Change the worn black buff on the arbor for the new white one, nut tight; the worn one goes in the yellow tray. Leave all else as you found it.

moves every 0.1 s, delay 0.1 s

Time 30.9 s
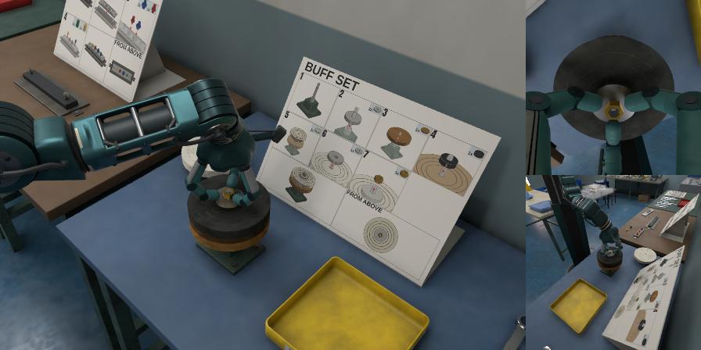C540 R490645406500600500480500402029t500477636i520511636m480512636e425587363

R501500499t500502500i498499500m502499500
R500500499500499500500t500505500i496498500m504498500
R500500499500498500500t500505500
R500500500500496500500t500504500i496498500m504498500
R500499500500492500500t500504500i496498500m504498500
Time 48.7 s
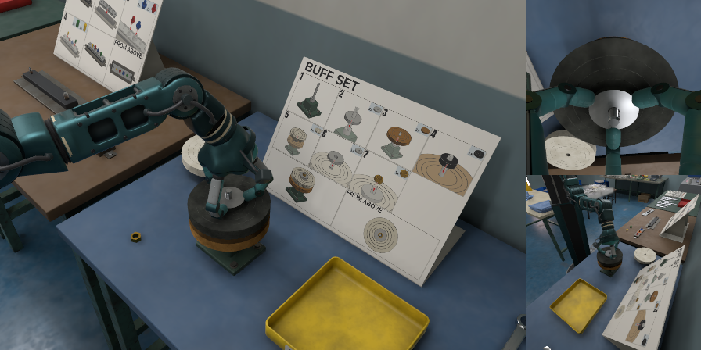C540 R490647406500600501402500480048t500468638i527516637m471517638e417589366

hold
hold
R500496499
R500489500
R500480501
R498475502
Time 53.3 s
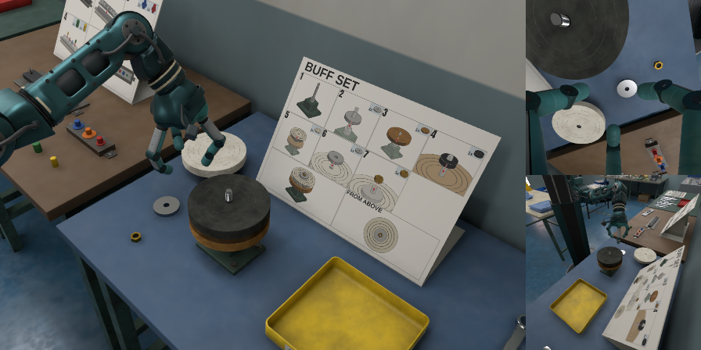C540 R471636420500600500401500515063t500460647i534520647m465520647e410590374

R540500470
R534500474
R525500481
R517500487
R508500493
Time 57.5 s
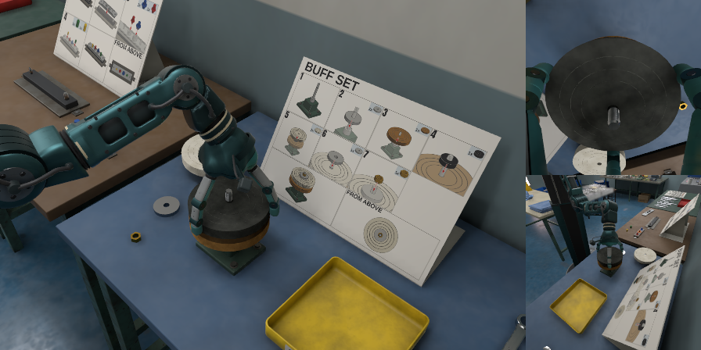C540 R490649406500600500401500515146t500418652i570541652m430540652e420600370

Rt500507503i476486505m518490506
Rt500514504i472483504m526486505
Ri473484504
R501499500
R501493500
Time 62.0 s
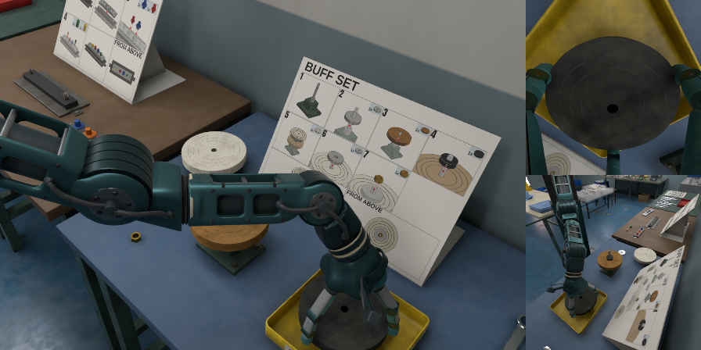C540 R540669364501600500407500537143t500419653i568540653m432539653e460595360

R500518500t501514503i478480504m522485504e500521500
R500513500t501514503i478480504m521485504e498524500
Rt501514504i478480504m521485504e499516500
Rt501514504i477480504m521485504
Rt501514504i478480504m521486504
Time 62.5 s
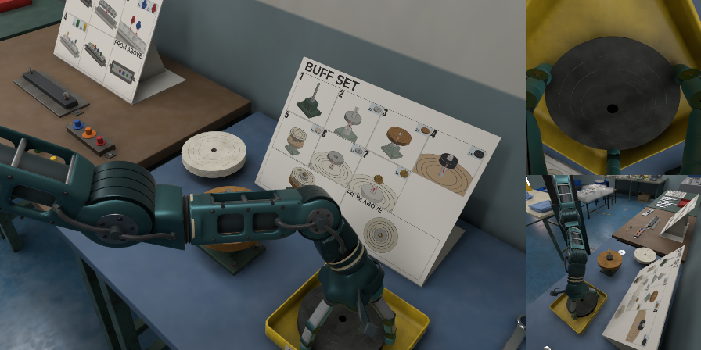C540 R540675364500600500407500537143t500419653i568540653m432539653e459606360

R500501500t501515503i478480504m521486504
Rt501515503i478480504m521486504
Rt501513503i480484504m518488504
R500501500500499500500t500505501i492493502m507495502
R500500500t500499500i501500500m499500500
R499499500t500499500
R499498500t500498501i501501501m499501501
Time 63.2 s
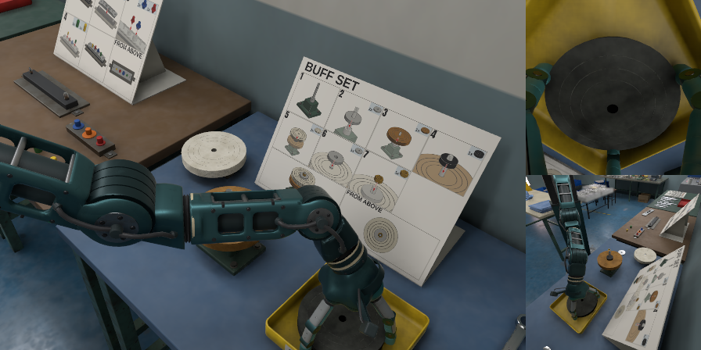C540 R540675364500600500407500537145t500418652i569540652m431540653e459605360

R500492500500501500500t500498501i501501501m499501501
R500484500t500497499i502501500m498501499
R500472500t500498499m498501499
R499462500t500499499i502501499
R500453500m498501499
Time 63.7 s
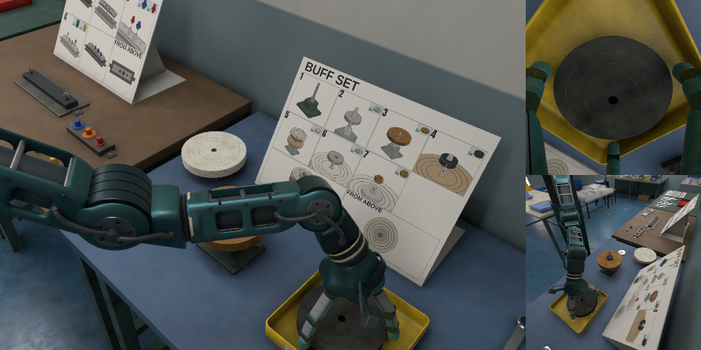C540 R540669364500600500407500537148t500414652i572542653m428541653e458607359

R499451501
R498449504500499501500
R495449508500498501500m499501500
R489456519500496501500
R482465531500494500500
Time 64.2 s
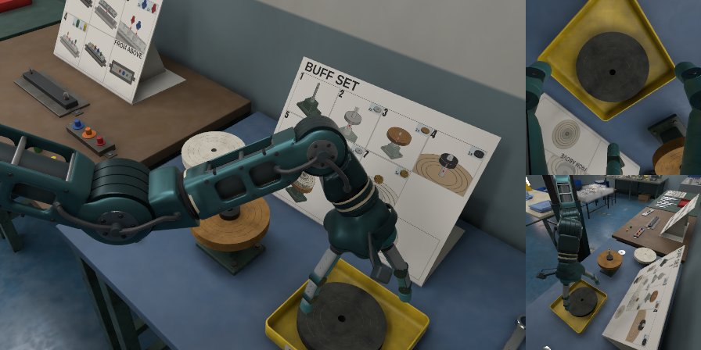C540 R539644365501600500407501536148t500414652i574542652m426543652e460605360

R476480542500493500500
R473492547500493501500
R471500550500493501500
R471500550500492501500
R471501549500492501500
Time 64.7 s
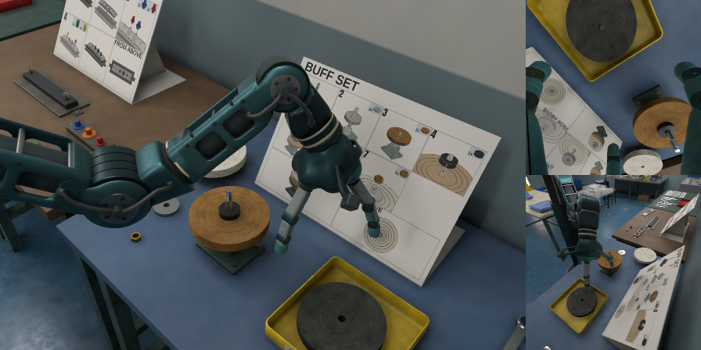C540 R526634386501600500403501525148t500414652i574542652m426543652e454608371

R471500549500493501500
R470501550500493500500
R471500551500493500500
R471500551500493500500
R471500551500493501500
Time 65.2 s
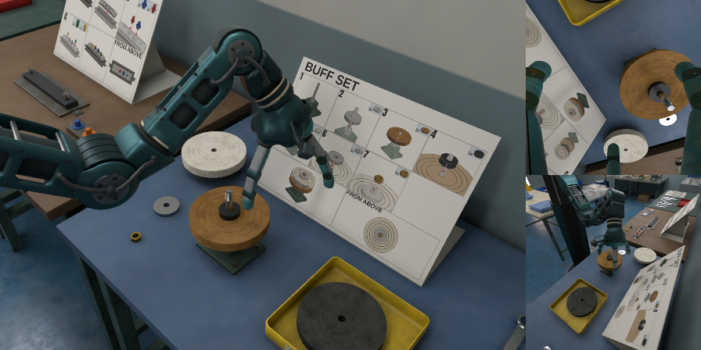C540 R511634411501600500401501512148t500414652i574542652m426543652e445612384

R471501550500492501500
R472501549500492500500
R472500550500493500500
R471500550501493500500
R471499550501492500500
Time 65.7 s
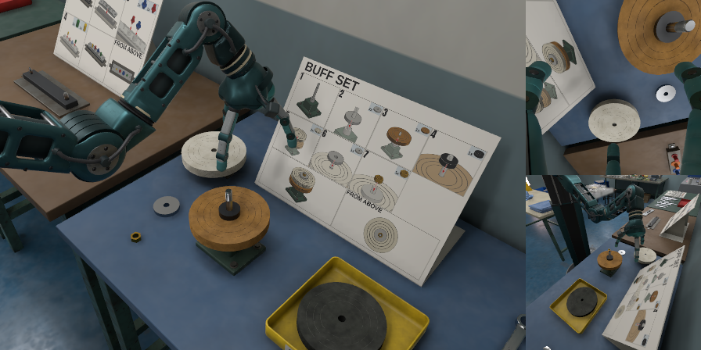C540 R496634437500600499400500499148t500414652i574542652m426543652e437610397

R471500550500491500500
R471503548500491500500
R472508546501492500500
R478521537501494500500
R485534526
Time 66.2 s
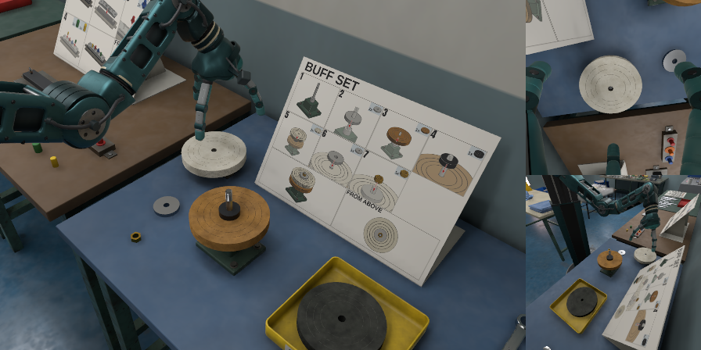C540 R480636462501600499401500484148t500414652i574542652m426543652e429604409

R492542514501498500500
R497542506
R500535501
R501524500
R501513499500500500500
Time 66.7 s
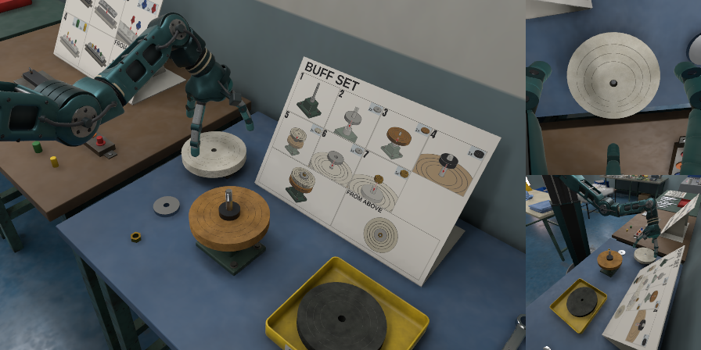C540 R476655470500600500402500480148t500414652i574542652m426543652e425605410

R500505499
hold
hold
R500505498
R501511497t500495497i506503497m495503497
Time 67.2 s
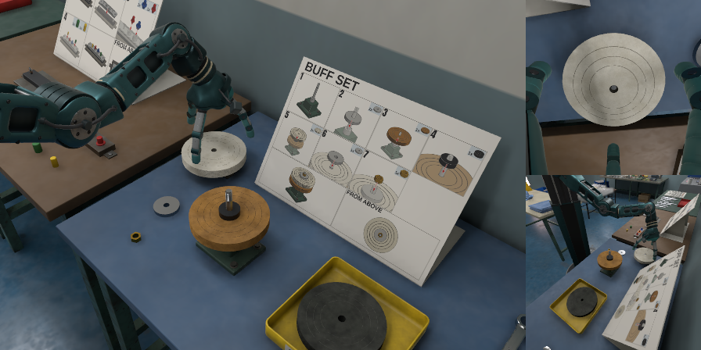C540 R476658469500600500402500480148t500414652i574542652m426543652e425606409

R501518497t500489493i511506493m490506493
R501520499t500489492i511506492m490506492
R500519499
R500516499
R500510500
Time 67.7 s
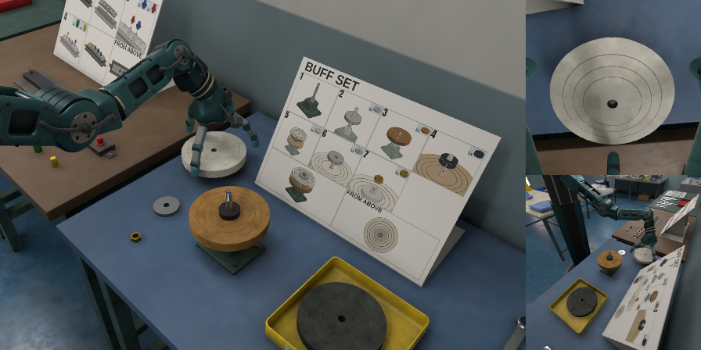C540 R476666468500600500402500480148t500403644i584548645m416548645e425607408

hold
R500499500
hold
hold
Rt500502502i498499502m502499502
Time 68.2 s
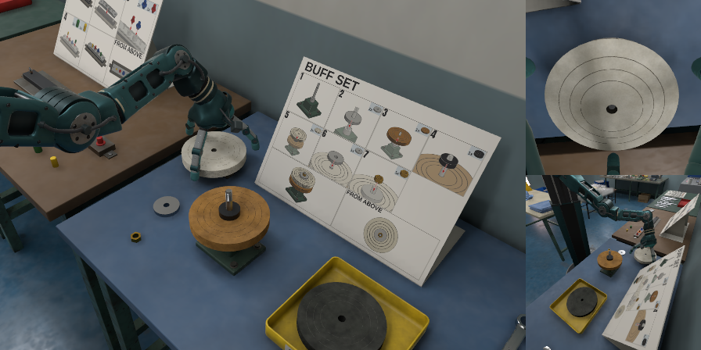C540 R476669468500600500402500480148t500402643i585549644m415549644e425607408

R500500500500501500500t500508506i493496506m507496506
Rt500511508i490494508m510494508
Rt500511507i489494507m511494507
Rt500510504i488493504m512493504
Rt500508502i488493502m512493502
Rt500506501i491495501m509495501
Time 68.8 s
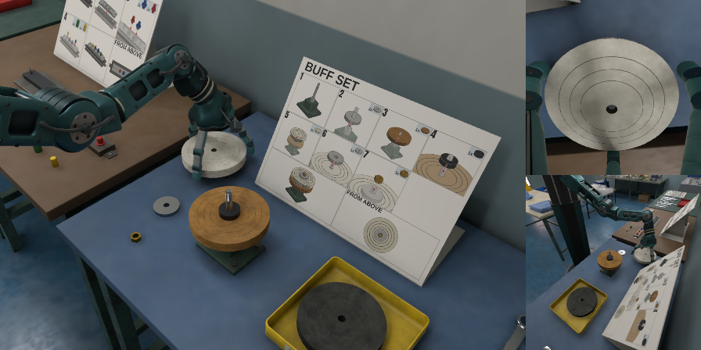C540 R476669468500600500402500481148t500415652i573542652m427542652e425607408

Rt500499499i494496500m499500500
Rt500499500i492495503m509495503
Rt500507502i483490504m519489504
R500499500t500515504i477486505m528484505
Rm525485504
R501499500m525485504
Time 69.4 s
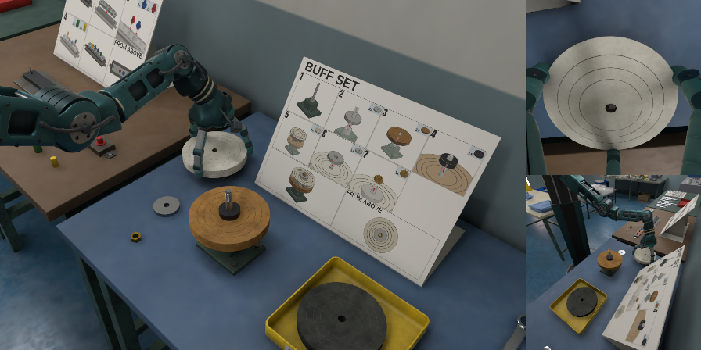C540 R476669468500600500402500481141t500418652i566538653m432539653e425607408

R501495500m524485504e500495500
R500487500i478486503m524485504e500488500
R500480500i478486503m524484504e500482500
R500481500i478486503m524484504e500481500
R500488500i478486503m524484504e500487500
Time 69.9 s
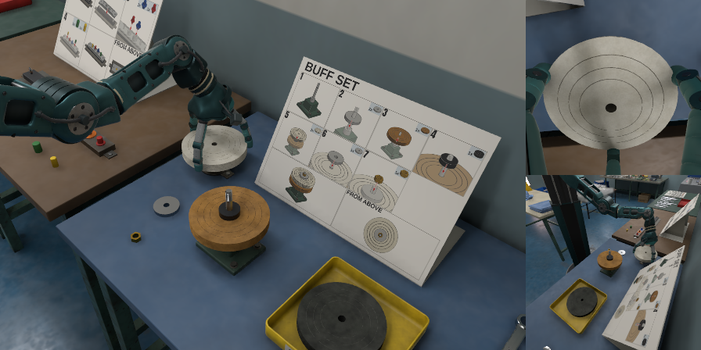C540 R476663468500600500402500481141t500418652i566538653m432539653e425603409

R500495500i478486503m524484504
Ri478486503m524484504
Ri478486503m524484504
Ri478486503m523483504
Ri478486503m523483504
R500494499i479485503m523483504
